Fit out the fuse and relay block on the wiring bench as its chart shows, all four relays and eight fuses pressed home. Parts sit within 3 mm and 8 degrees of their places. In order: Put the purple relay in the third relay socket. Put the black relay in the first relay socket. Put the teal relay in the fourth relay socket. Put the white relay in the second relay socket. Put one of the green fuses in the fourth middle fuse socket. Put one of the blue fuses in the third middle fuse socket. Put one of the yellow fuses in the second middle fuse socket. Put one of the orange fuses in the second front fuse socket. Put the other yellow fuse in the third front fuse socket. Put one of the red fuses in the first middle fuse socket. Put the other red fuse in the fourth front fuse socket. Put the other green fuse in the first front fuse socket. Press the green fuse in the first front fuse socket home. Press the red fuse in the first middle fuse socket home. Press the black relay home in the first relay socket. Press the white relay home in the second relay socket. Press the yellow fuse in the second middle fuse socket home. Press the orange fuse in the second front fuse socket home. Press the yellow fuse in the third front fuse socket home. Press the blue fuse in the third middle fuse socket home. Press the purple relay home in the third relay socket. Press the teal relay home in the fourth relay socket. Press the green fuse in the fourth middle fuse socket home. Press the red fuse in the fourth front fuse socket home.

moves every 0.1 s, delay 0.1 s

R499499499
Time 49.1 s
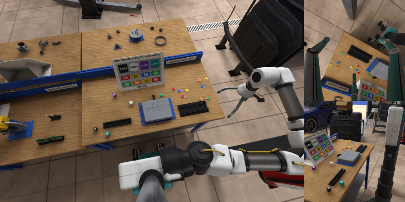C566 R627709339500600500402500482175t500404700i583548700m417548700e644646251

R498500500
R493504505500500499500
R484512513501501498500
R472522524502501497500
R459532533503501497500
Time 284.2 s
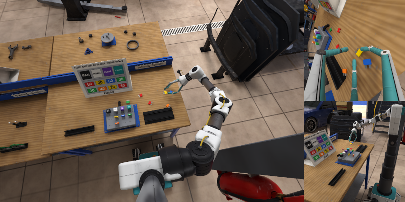C566 R536777398427567485566574513046t500471699i526515700m474515700e602696325

R499500497500500501500
hold
hold
hold
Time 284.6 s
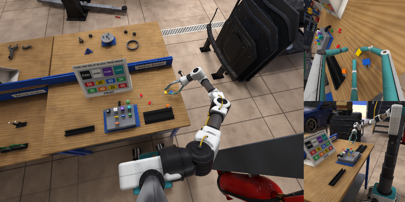C566 R537778398425565485563576513046t500471699i526515700m474515700e601698325

hold
R493503497
R488508496500499500500
R485514495
R487516497
R492515497
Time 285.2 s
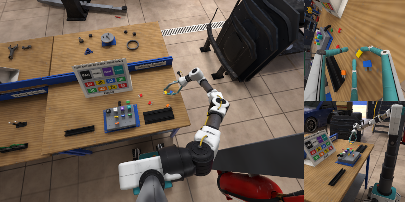C566 R534780397425565484563576513046t500471699i526515700m474515700e600699325

R496512497t500502500i497499500m503498500
R500508498t500508500i492496500m508495500
R500505498i494497500m506497500
Rt500505499i493498498m507498498
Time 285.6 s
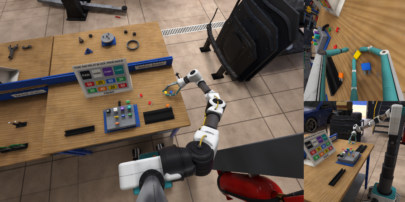C566 R533785397425564484563577513038t500474699i523511699m478511700e597702326

R499502498t500507498i489496497m512496497
R499502498t500510497i484494495m516494495
R499502498
hold
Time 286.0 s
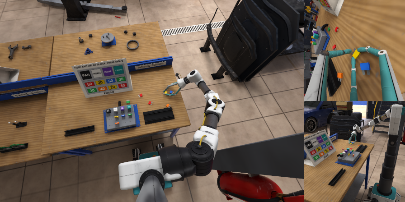C566 R533786397425564484563576513023t500485697i519506698m482506699e596703326

hold
R499496497
R499492497m515498496
R499484498
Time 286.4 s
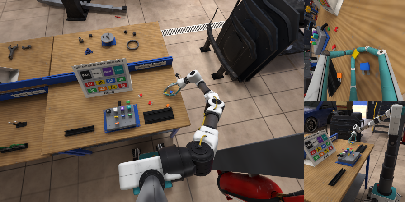C566 R533786397425565484563576513020t500488696i519505698m482504698e596703326

R500477499
R499472499
R499471498
R498478498
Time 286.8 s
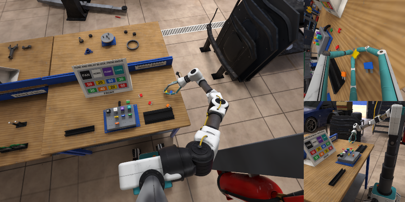C566 R533780397425565485563576513020t500488696i519505698m482504698e600700325

R499487498
hold
hold
hold
hold
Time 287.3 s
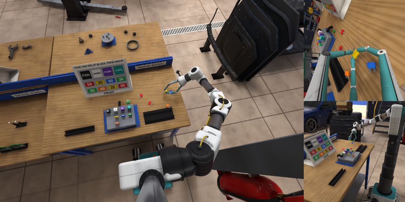C566 R533776397425565484563576513020t500488696i519505698m482504698e602697324

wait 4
R499497498
R496488496503499499500
R491479491506498498500
R482471483513495496500
R471469474520492494500e536475481
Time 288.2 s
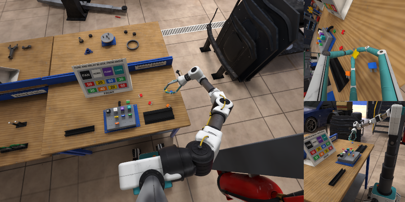C566 R532773396426566485564575516020t500488696i519505698m482504698e605696323

R461469464527489492500e537472479
R454471456530487491500
R449474451531485489500
R447478449531484488500
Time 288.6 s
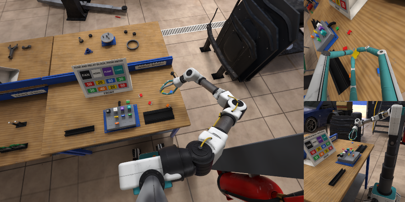C566 R522764387433574497567562541020t500488696i519505698m482504698e617686317

R446483450531483487500
R445487450530483486500
R445489450529482485500
R445491450528482483500
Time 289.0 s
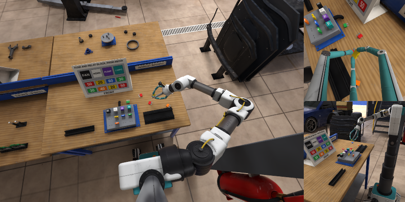C566 R505759373444582513564532570020t500488696i519505698m482504698e619680317

R446493451528482481500
R447494452528483480500
R447496452527483480500e430507548
R447497451526483479500e413510548
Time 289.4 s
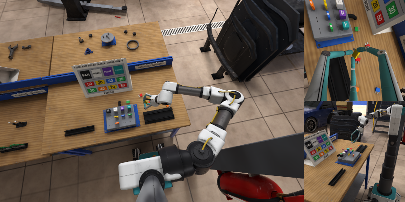C566 R489758357456585529550496587020t500488696i519505698m482504698e607679329

R445499450525483478500e395511545
R444501449524483477500
R444504449524483475500
R446507449523484474500
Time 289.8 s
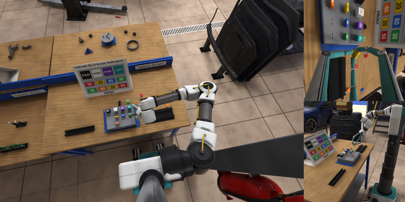C566 R472758343469583546526461588020t500488696i519505698m482504698e575683344

R448510451521485475500e361495497
R452514456518487476500e367480485
R462518466514490481500e391474480
R473520475510493487500e422481478
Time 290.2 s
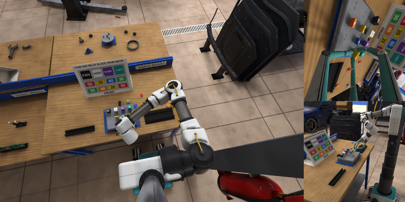C566 R457761328482577561497437578020t500488696i519505698m482504698e530684346

R485519486e457491485
R494515494
R499510499500500499500
R500506499
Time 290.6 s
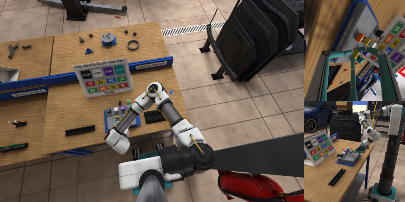C566 R452767324487573567485431571020t500488696i519505698m482504698e511679340

hold
hold
hold
hold
hold
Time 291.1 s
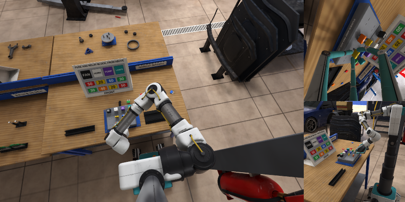C566 R451768323487573567485432571020t500488696i519505698m482504698e510680339

hold
hold
hold
hold
R500500500
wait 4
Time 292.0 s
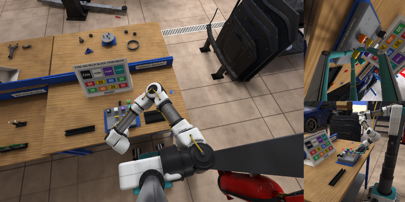C566 R451769323487573567485432571020t500488696i519505698m482504698e510680340

R499501499
R499504499
R499506499
R499506499
R499506499
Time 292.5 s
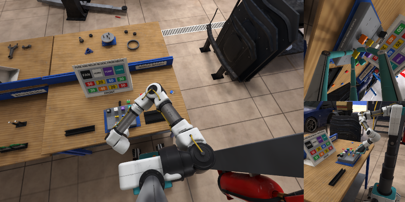C566 R451770324488573567485432571020t500488696i519505698m482504698e510680339

R500506499
R500505499
hold
hold
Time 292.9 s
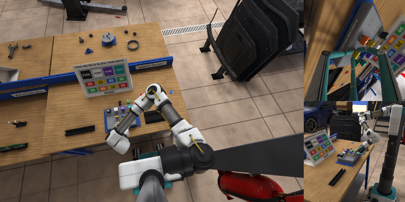C566 R451772324487573567485432571020t500488696i518505698m482505698e510681339

hold
hold
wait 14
R500502499
R500504499i486497496
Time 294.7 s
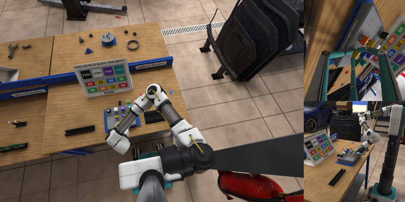C566 R451772324487573567485432571020t500488696i518505698m482505698e510681339

R500505498t500496501i491500498m509500498
R500505498t500488502i500505500m500506500
R500502497t500483503i506509501m493509501
R500500498t500481504i507508501m492508501
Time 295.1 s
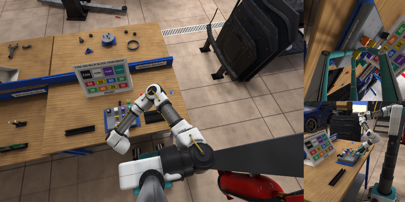C566 R451773324487573567485431571023t500487696i519508698m481508698e509682339

R500496497t500478505m493505501
R499493498t500476505i502501501m498502501
R499488498t500475504
R499484500t500477504m501499500
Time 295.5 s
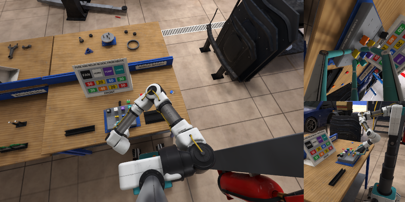C566 R451771324487573567485431571041t500480697i526516699m473516700e509681339

R499481501t500480503
R500478503499500500500
R504474509496502504500t500495501e516473513
R510471519493505509500t500509499e535465521
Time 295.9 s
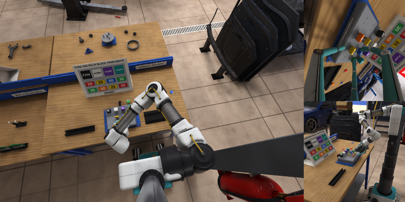C566 R451766324487573567485432572056t500456701i526515700m474515700e510677340

R518472532486509516500t500514499
R525476543480512522500t500511499
R530482551475515526500t500505499
R533486556472517527500t500502499
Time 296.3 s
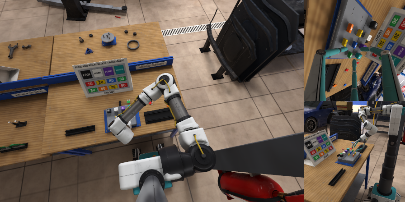C566 R456758332481579558500441581048t500469700i526515700m474515700e529667349

R533491558470519527500e637511492
R533495559469520526500e625517478
R533499560468520524500
R532502561467520523500
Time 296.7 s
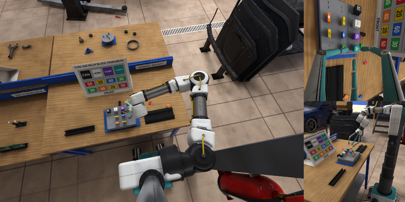C566 R464755349466587535532475592047t500471699i526515700m474515700e571668348

R531505561466520521500
R530508562465520520500
R530513562464520518500
R529520560463519517500
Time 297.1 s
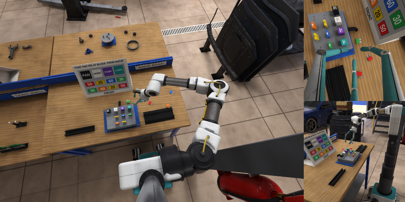C566 R473758367451587510553520582047t500471699i526515700m474515700e593675339

R528528556462518514500
R526534552462517513500
R519538542465515511500
R512539531469513508500
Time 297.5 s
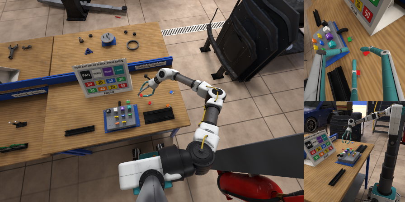C566 R482765384437577486561559552047t500471699i526515700m474515700e591689335

R505534517479509505500
R500527508488505503500
R498516502495503501500
hold
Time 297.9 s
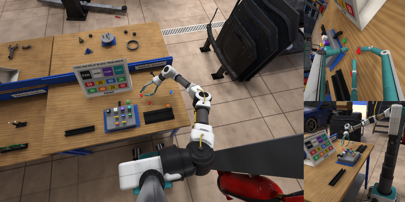C566 R485777391429565472560576526047t500471699i526515700m474515700e577701336

R499502498
R500500498
hold
hold
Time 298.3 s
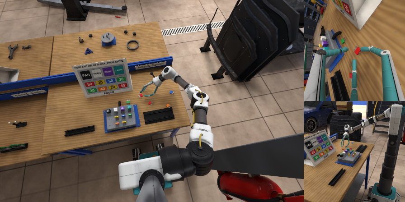C566 R484779392429564472560577523047t500471699i526515700m474515700e576702336

hold
R491502496
R484507493
R480512491500501500500
R483514493
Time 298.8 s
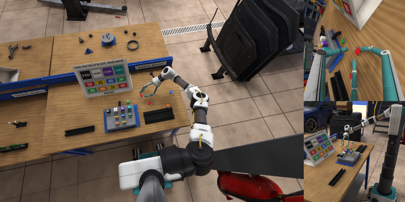C566 R482780391429565472560576524047t500471699i526515700m474515700e574703336

R490513495
R495511497t500503500i497498500m503498500
R498508497t500508500i492495500m508496500
R498505498t500503500i498499499m502499499
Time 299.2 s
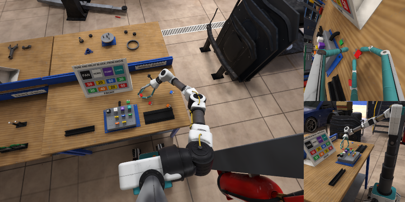C566 R479784390429565473560576523045t500471699i525515700m475514700e572705335

R499504498t500505499i493497498m507497498
Rt500510497i488494496m513494496
Rt500513497i484492496m517492496
R499501498
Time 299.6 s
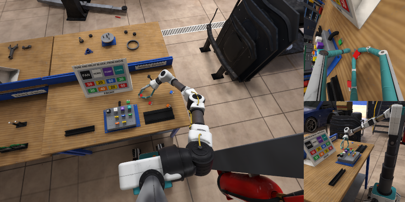C566 R478786390428564473560576523027t500481698i519508698m481508698e571706335

Rt500503499i485496496
hold
R500495498
R500491498
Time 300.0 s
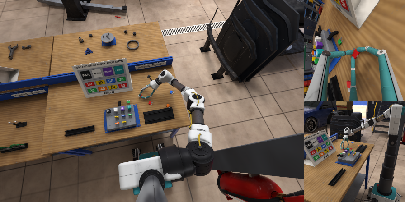C566 R478787389429565473560576523020t500489696i519505698m482504698e570707335

R500484499
R500478500
R499473499
R500472498
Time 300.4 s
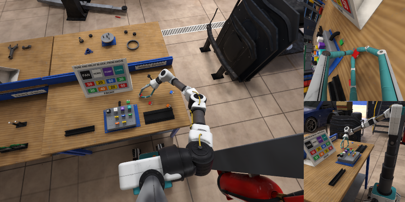C566 R478783389429565473560576523020t500489696i519505698m482504698e573705335

R500478498
hold
hold
hold
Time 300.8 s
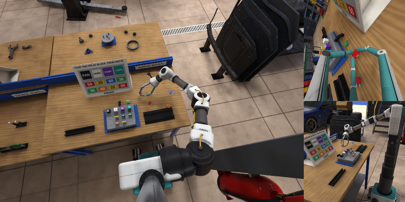C566 R479776389429565473560576523020t500489696i519505698m482504698e577701336

hold
R499481499
R500463499
R500447500
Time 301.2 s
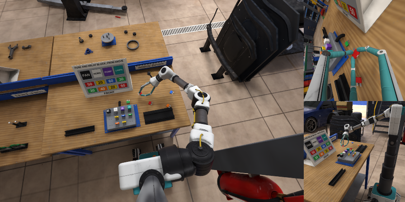C566 R479773389429565473560576523020t500489696i519505698m482504698e577701336

R500445498
R499460498
R499478498
hold
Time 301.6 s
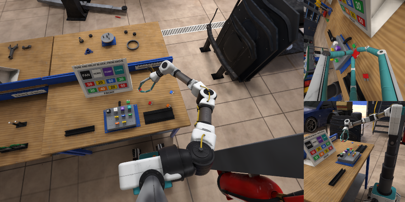C566 R479758390429565473561576523020t500489696i519505698m482504698e583694338

R499497499
hold
hold
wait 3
B498501500
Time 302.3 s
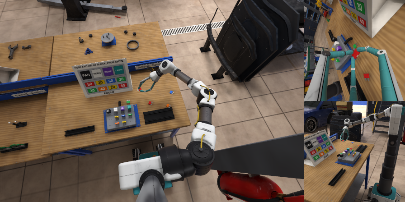C566 R479757389429565473560576523020t500489696i519505698m482504698e583693338

B496502500
B495503500
B495504500
B494505500
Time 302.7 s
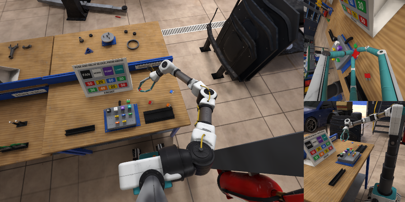C566 R478757389428564473560576523020t500489696i519505698m482504698e583693338

B492505500
B492506500
B492506500
B491506499
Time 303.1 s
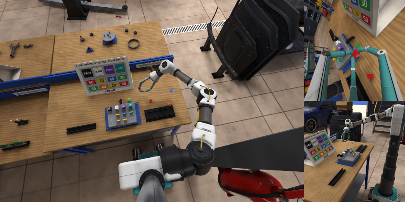C566 R478757389429565473560576523020t500489696i519505698m482504698e583693338

B491506500
B492506500
B492505500
B492505500
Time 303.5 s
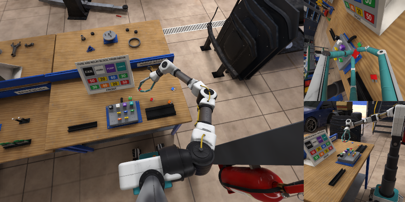C566 R479757389429565473560576523020t500489696i519505698m482504698e583693338

B494504500
B495504500
B496503500
B497502500
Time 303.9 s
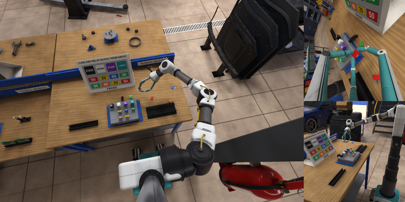C566 R479757389428565473560576523020t500489696i519505698m482504698e583693338

hold
hold
B498501500
B496503500
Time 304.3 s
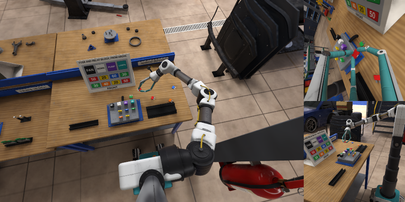C566 R479757389429565473560576523020t500489696i519505698m482504698e583693338

B495504500
B494505499
B493505499
B492506500
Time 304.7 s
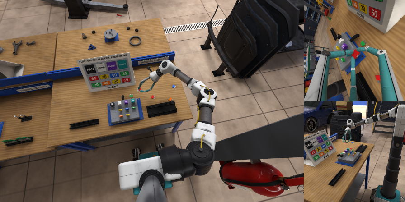C566 R478757389429564473560576523020t500489696i519505698m482504698e583693338

B492506500
B492506500
B492505500
B493505500
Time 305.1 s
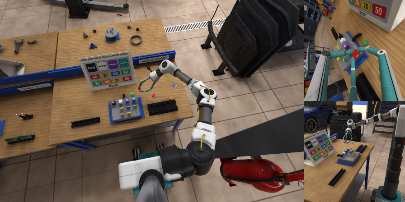C566 R478757389429565473560576523020t500489696i519505698m482504698e583693338

B494504500
B495503500
hold
B498501500
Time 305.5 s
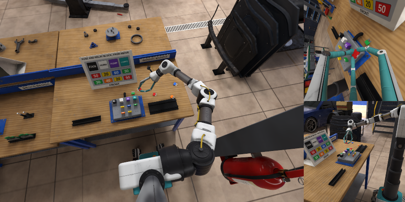C566 R479757390429565473560576523020t500489696i519505698m482504698e583693338

hold
hold
hold
hold
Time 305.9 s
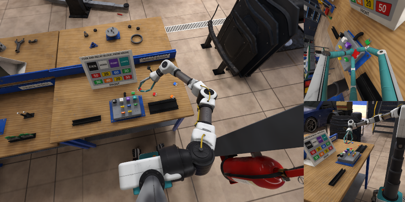C566 R479757390428565473560576523020t500489696i519505698m482504698e583693338

R492496492503499499500
R485493486508497499500
R477492479517494497500
R472493475525491495500
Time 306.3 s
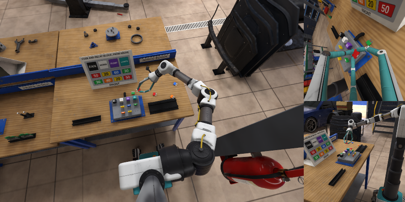C566 R477756388429566474561575526020t500489696i519505698m482504698e584692338

R467493471532488492500
R464493469537485490500
R462496467538483489500
R461498467538482487500
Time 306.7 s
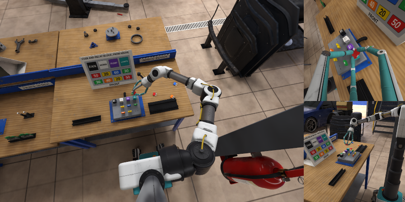C566 R466755380439579492560553559020t500489696i519505698m482504698e586686339

R461500467537481485500
R461500467537481483500
R463500467536481481500
R463501466535481480500
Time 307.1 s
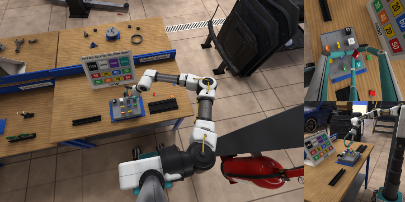C566 R455756371452586516550512586020t500489696i519505698m482504698e578675345

R464502468533481478500
R463505469532481476500
R463506469532481475500
R463508469531481473500
